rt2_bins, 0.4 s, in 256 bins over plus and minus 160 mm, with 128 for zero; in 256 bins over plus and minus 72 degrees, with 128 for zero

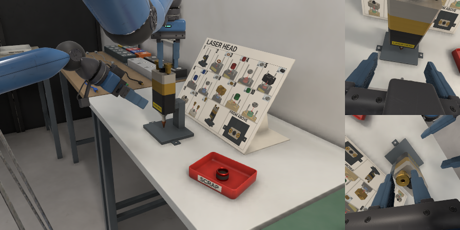R 544 153 244, 0 0 -100, -78 63 0, 34. L 454 200 144, 76 -13 -64, -17 -98 0, 94. Base. Camera 15 -511 453, 58 71 -40, 77 -63 0

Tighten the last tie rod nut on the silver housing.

0 128 128 128 128 128 219 164 128 128 128 128 128 128 0 128 128 128
